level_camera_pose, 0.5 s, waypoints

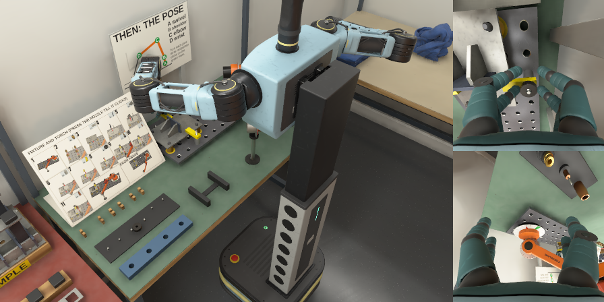R 310 946 1479, -50 87 6, -12 0 -99, 112, tips 19 -66 131, 19 66 131, -19 66 131, -19 -66 131. L -286 1031 1272, 0 100 0, -68 0 74, 22, tips 19 21 130, 19 -17 130, -19 -22 131, -19 23 131. Base. Camera 1987, 0 70 71, 100 1 0
R578736620450587506488500401112t500500500i500500500m500500500r500500500 L428758568500600500432500574022t500500500i500500500m500500500r500500500 B500500500

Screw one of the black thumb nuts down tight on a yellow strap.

L433758567500600500405500468035t500505501i500491502m500496500r500503501
